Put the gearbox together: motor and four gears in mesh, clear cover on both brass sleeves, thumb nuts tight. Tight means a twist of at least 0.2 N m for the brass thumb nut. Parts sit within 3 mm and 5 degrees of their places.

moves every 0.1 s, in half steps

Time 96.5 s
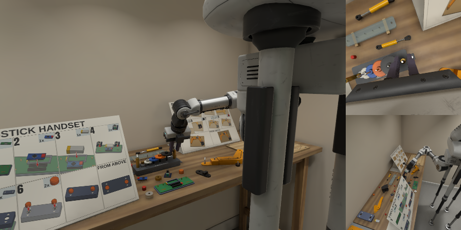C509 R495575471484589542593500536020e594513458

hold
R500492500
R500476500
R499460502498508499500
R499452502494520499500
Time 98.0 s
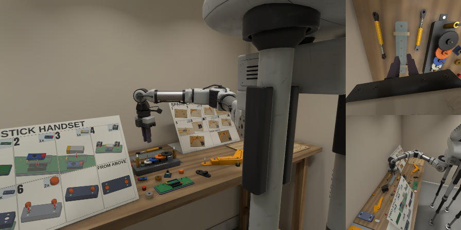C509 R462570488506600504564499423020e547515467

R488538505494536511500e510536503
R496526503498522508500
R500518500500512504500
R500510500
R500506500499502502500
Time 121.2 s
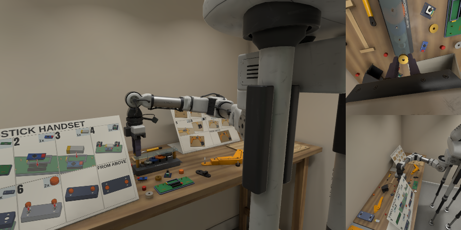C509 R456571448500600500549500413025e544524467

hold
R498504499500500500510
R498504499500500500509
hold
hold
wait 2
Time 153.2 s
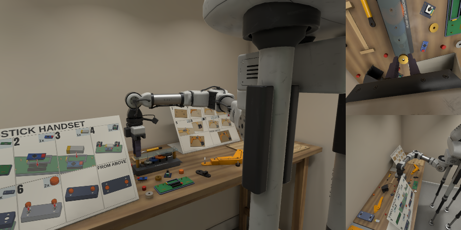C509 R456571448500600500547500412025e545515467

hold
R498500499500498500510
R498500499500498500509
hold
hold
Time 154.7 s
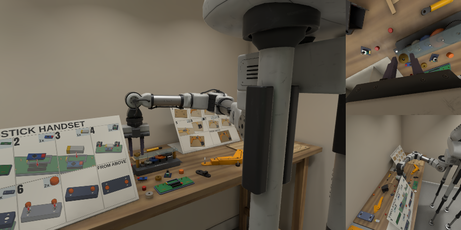C509 R456571448500600500593500536034e544519467

R500500500500396500500
R500500500500396500500
R500500500500398500500
R500500500500398500500
R500500500500398500500
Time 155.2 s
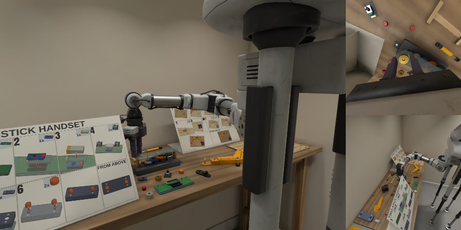C509 R456571448500600500524500597034e544520467

R500500500500398500500e502512501
R500500500500404500500
R500500500500440500500
R500500500500478500500
hold
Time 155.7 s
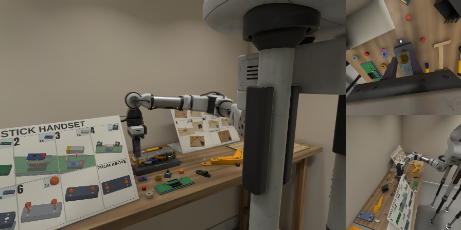C509 R456571448500600500460500592034e544522467

hold
R500500500500502500466
hold
hold
hold
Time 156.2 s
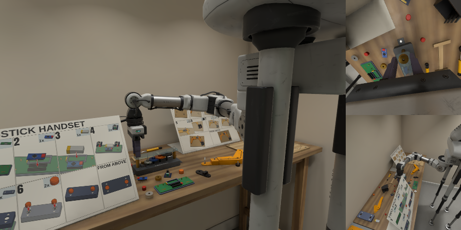C509 R456571448500600500461500592034e544522467

hold
hold
R501500498500506500500
R501500498500542500500
R501500498500580500500
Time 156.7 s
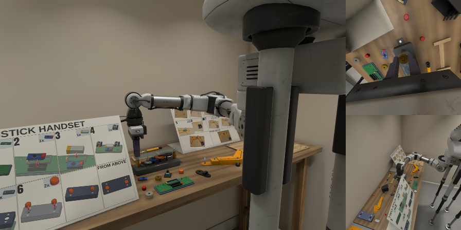C509 R456571448500600500472500596024e544521467

R501500498500598500500
R501500498500602500500e500498500
R501500498500604500500
R501500498500604500500
R501500498500604500500
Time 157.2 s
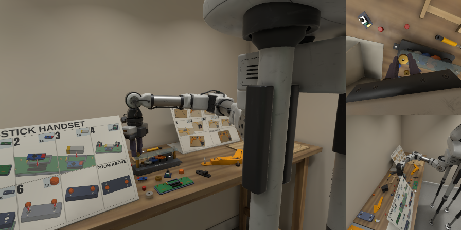C509 R456571448500600500553500585024e544520467

R501500498500604500500e500500500
R501500498500604500500
R499500497500604500500
R499500497500604500500
R499500497497602501500
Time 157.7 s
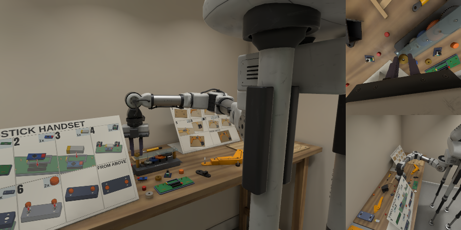C509 R456571448500600501600500505024e544518467

R499500497497602501500
R499500497500604500500
R499500497500604500500e498494499
R499500497500596500500
R499500497500560500500
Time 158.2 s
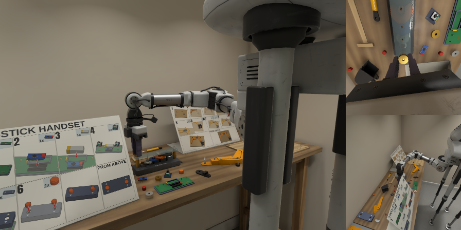C509 R456571448500600500562500422024e545516466

hold
hold
hold
R498500499499500502510
R498500499499500502509
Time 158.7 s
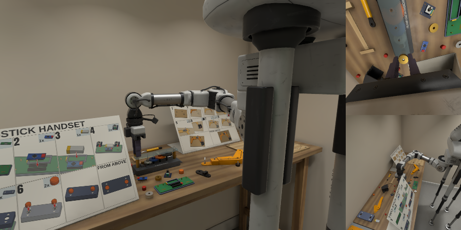C509 R456571448500600500547500412025e545515466

hold
hold
R500500500500476500500
R500500500500436500500
R500500500500410500500
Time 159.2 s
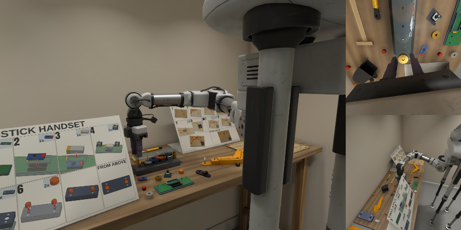C509 R456571448500600500572500430033e545516466

R500500500500400500500
R500500500500398500500
R500500500500398500500e497514501
R500500500502398501500
R500500500502398501500
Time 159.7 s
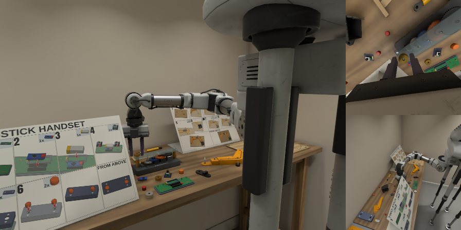C509 R456571448500600500598500518033e545519467

R500500500500398500500
R500500500500398500500
R500500500500400500500
R500500500500400500500
R500500500500398500500
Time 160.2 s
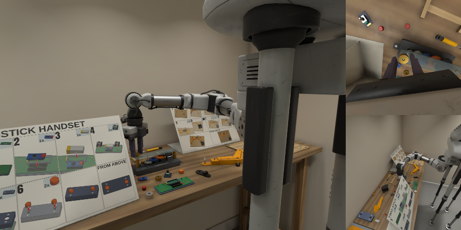C509 R456571448500600500544500590033e544520467

R500500500500398500500e502512501
R500500500500398500500
R500500500500398500500
R500500500500422500500
R500500500500462500500
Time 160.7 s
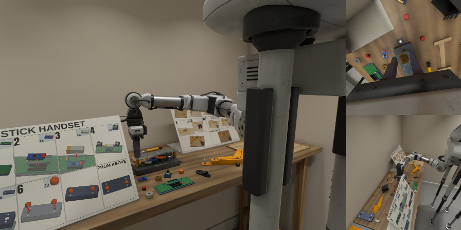C509 R456571448500600500464500593033e544522467

hold
hold
R500500500500500500466
hold
hold
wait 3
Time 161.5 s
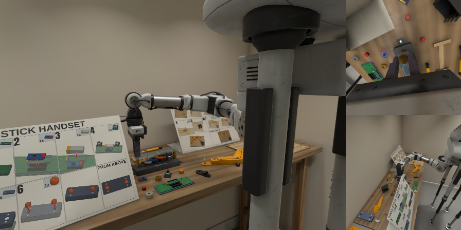C509 R456571448500600500462500593025e544522467

R500500500500508500500
R500500500500544500500
R500500500500582500500
R501502498500600500500e500498500
R501502498500604500500
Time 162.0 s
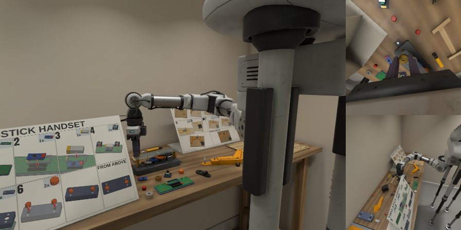C509 R456571448500600500512500599024e544521467

R501500498500604500500
R501500498500604500500
R501500498500604500500e500500500
R501500498500604500500
R499500497500604500500
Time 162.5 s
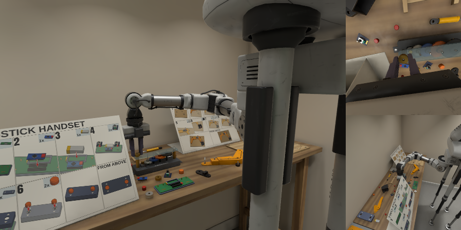C509 R456571448500600500589500546024e544519467

R499500497500604500500
R499500497500604500500
R499500497500604500500
R500500500500606500500e500498500
R500500500499602502500
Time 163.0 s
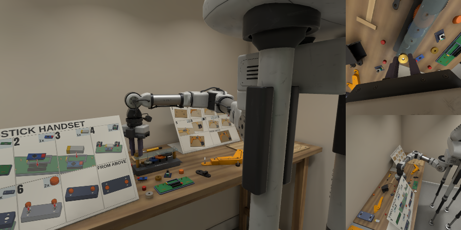C509 R456571448500600501589500454025e544517467

R500500500499584502500
R500500500498562499500
R500500500498540499500
R502500501500522500500
R502500501500512500500
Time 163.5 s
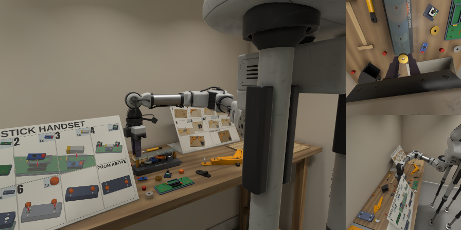C509 R456571448500600500556500417025e545516467

R502500501501508498500
R500500500501506498500
R500500500500504500500
R500500500500504500500
R500500500500506500500
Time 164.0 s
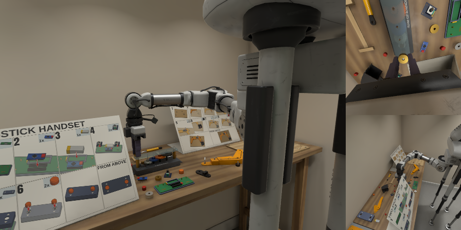C509 R456571448500600500551500414025e544516466

hold
hold
R500500500500500500510
R500500500500500500508
hold
hold
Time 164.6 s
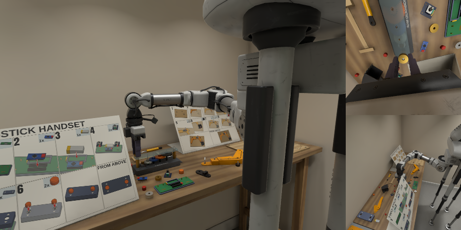C509 R456571448500600500549500413026e544515466

hold
hold
R500500500500494500500
R500500500500462500500
R500500500500428500500
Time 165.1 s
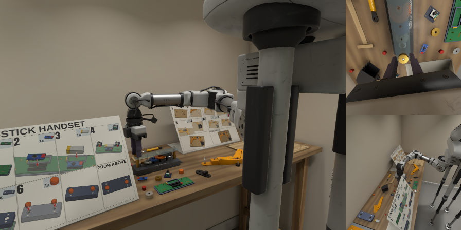C509 R456571448500600500565500424033e544516466

R500500500500410500500
R500500500500406500500
R500500500500406500500e504514502
R500500500500406500500
R500500500500406500500
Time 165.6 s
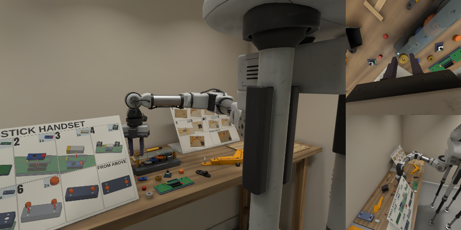C509 R456571448500600500600500492033e544518467

R500500500500408500500
R501502498500408500500
R500502500500406500500
R500500500500406500500
R500500500500414500500
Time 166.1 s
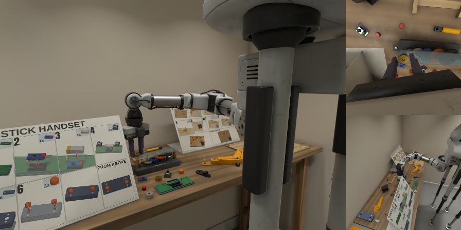C509 R456571448500600500564500576033e544519467

R500500500500446500500
R500500500500480500500
hold
hold
R500500500500500500467
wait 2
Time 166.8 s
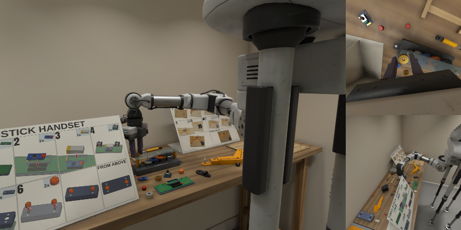C509 R456572448500600500551500586031e544520467

hold
hold
hold
R498500499499506502500
R498500499499540502500e500504500
R500500500500576500500
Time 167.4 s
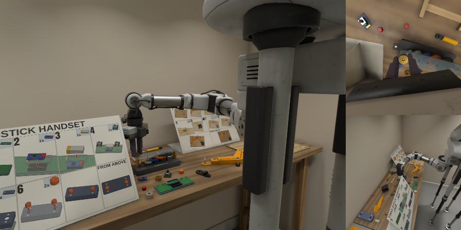C509 R456572448500600500561500579025e544520467

R501500498500594500500
R499500497500598500500e500498500
R498500499500598500500
R498500499500598500500
R500500500500598500500
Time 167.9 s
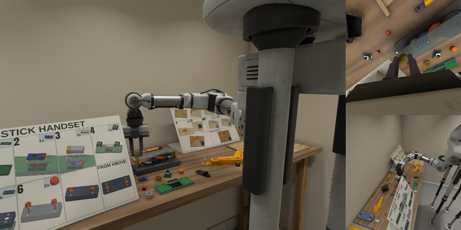C509 R456572448500600501600500504025e544518467

R500500500499598502500
R500500500500598500500e500496500
R500498500500596500500
R500500500500580500500
R500500500500560500500
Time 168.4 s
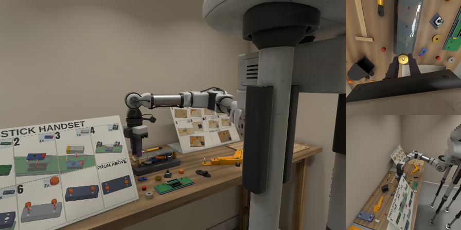C509 R456572448500600501569501428025e545516467

R500500500498540499500
R500500500498522499500
R502500501500512500500
R502500501500508500500
R500500500500506500500
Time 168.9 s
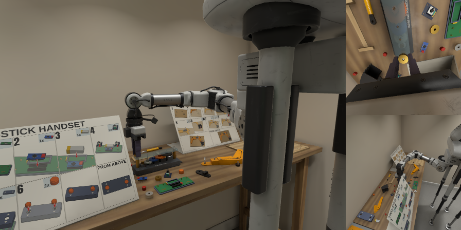C509 R456572448500600500552500415025e545516466

R500500500500504500500
R500500500500504500500
R500500500500506500500
hold
hold
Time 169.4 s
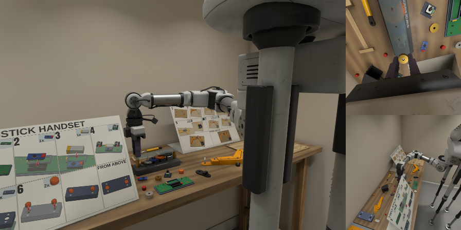C509 R456572448500600500549500413025e545516466

R500496500
R500492500
R500488500
R501484498
hold
hold
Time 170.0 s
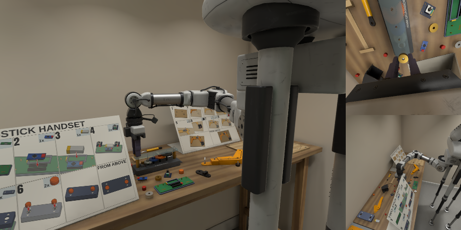C509 R456571448500600500549500413025e545515466

hold
R500494500
R500500500
R500502500500502500500
R500502500500506500500
R500502500500508500500
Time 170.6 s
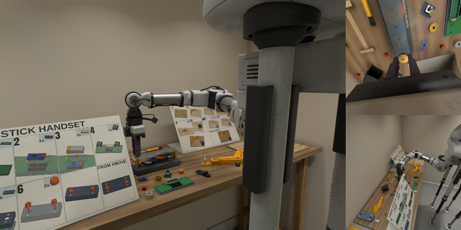C509 R456571448500600500547500412025e545515466

R500502500500510500500
hold
hold
R502502501500502500515
hold
hold
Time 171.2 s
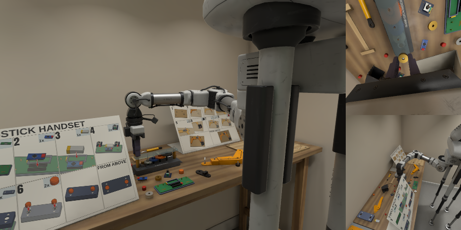C509 R456571448500600500544500410025e545515466

hold
R501500498
hold
R500496500500498500500
R500486500500492500500
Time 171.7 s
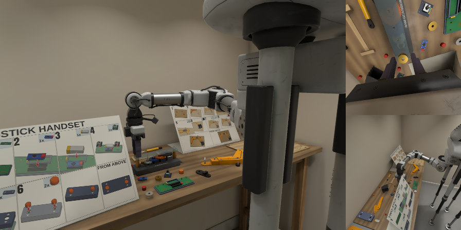C509 R456571448500600500544500410040e545515466

R501474498500484500500
R505468496500460500500
R512472491500434500500e504500500
R528478479500416500500e517508502
R540482467500408500500
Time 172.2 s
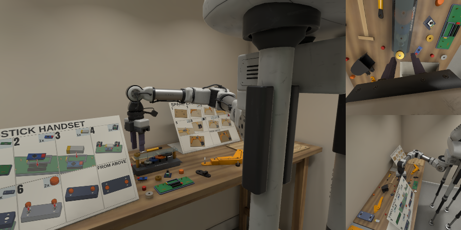C509 R459564445500600500579500439040e547514467

R553488461500404500500
R559496454500402500500
R555506457500402500500
R547514464501404498500e526528503
R539524471501404498500
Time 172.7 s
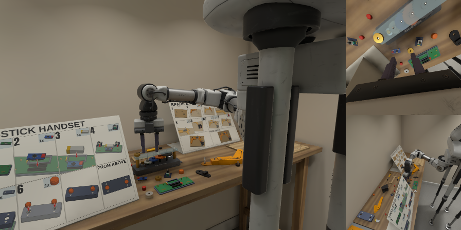C509 R473564435500600501597500524040e557518467

R531532476498404499500
R523542483498406499500
R516546488500410500500
R508544493500426500500
R506538497500444500500
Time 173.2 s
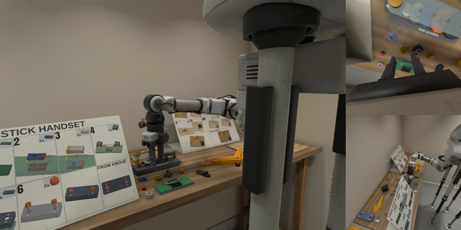C509 R479574430500600500548500588040e561526467

R503526499500462500500
R501516498500476500500
R500510500
R500508500500496500500
hold
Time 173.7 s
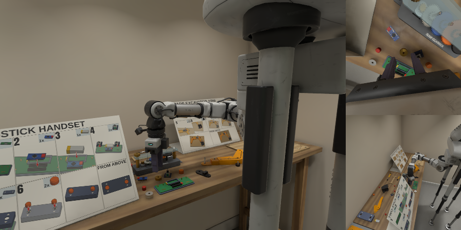C509 R479579430500600500529500596040e561529467

hold
hold
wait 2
R500516500e498512499
R502534501e499522497
R502542501e504526497
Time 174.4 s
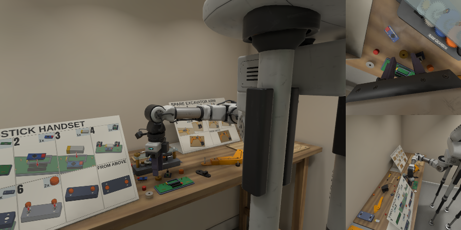C509 R479584430500600500529500596040e561531467

R502538501
R500530500
R500522500
R500512500
R500508500
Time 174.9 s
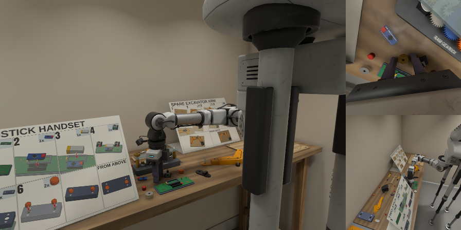C509 R479590430500600500529500596040e562535467

hold
hold
hold
R500500500500500500460
hold
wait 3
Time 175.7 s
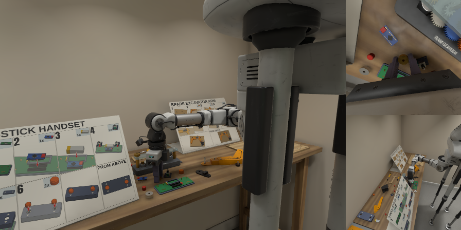C509 R479590430500600500529500596025e562535467

hold
hold
hold
R500490500500498500500
R500472500500496500500
R502452501500480500500
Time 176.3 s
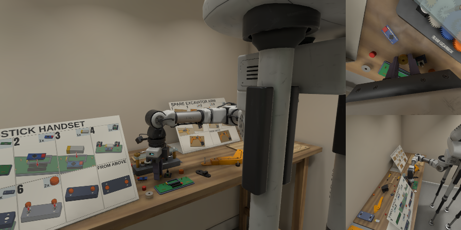C509 R479586430500600500526500597024e562534467

R502434505500454500500
R504422514500432500500
R510420524500418500500
R516428534500412500500e525444495
R518442546501410498500e537446495
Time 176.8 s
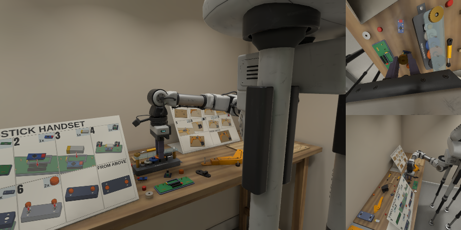C509 R481568435499600500466500594024e565522467

R523456558500408500500e542448489
R528470570498408499500e549478490
R534484584500412500500e554492488
R540500599500416500500e559486484
R540508599500420500500
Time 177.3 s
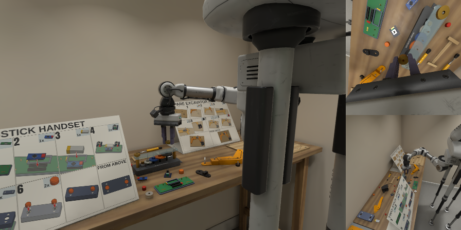C509 R491562458500600499405500532024e579515464

R535514583502422501500
R524520556503430499500
R512520532503444499500
R504516514500462500500
R500510504500476500500
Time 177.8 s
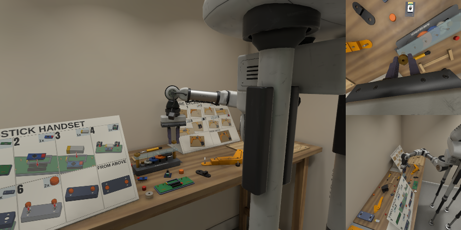C509 R495566469500600499402500482024e585520462

R500506500500486500500
R500506500
R500504500
hold
hold
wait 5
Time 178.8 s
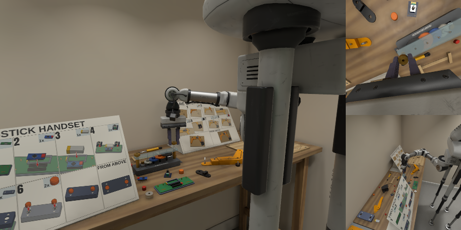C509 R495567469500600500403500478024e585521462

R500504500
R500506500
R500510500
R502512501
R502514501
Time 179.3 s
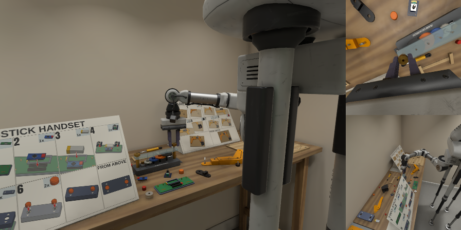C509 R495570469500600500403500478024e585522462

R500512500
R500510500
R500508500
hold
hold
R500504500501542498500
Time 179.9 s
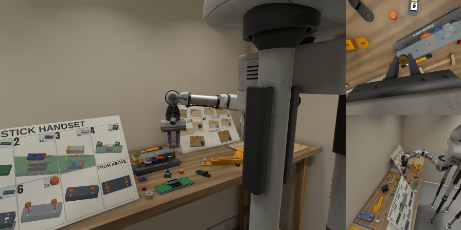C509 R495571469500600500403500478024e585523462

R500504500501586498500
R500504500500606500500
R497504501500608500500
R497504501500606500500e500494500
R497504501500606500500
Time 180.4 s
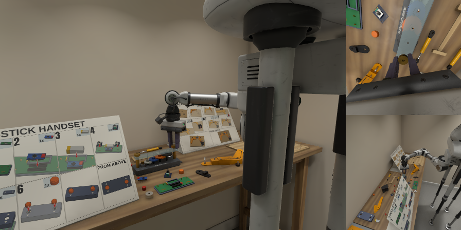C509 R495572469500600500421500562024e585520462

R497504501500608500500
R497504501500608500500e500496500
R496504503502608501500
R496502503502608501500
R496502503502606501500
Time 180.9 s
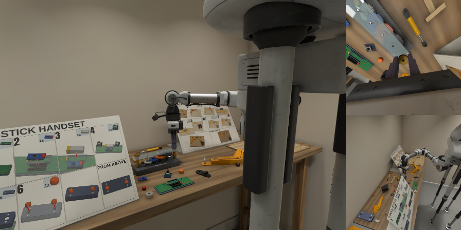C509 R495572469500600500508500600024e585517462

R498502504502606501500
R497502505502608501500
R497502505502608501500e498492499
R497502505502608501500
R497502505502608501500
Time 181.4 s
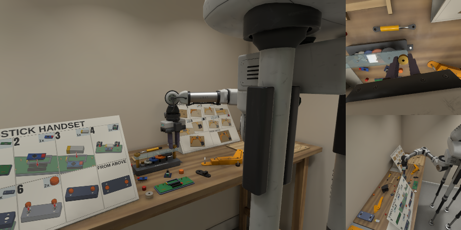C509 R495572469500600500582500557024e585514462

R497502505502608501500
R499502506502608501500
R500502504502608501500e501490498
R500502504500608500500
R500502504500608500500
